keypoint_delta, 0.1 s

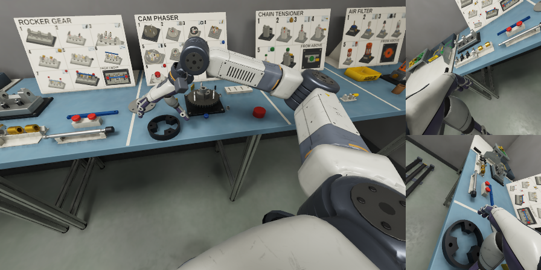R -129 328 396, -3 100 0, -100 -3 8, 96, tips 15 -30 113, 21 122 113, 4 124 114, -13 124 110, -29 120 89. L -522 220 17, 0 100 0, 51 0 -86, 96, tips 15 12 123, 21 -106 124, 4 -106 125, -13 -107 122, -28 -104 102. Base. Head -31 46. Camera 384, 0 72 70, 100 0 0

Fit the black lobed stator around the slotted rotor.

R500518500t500500500i500500500m500500500r500500500l500500500 L500500500
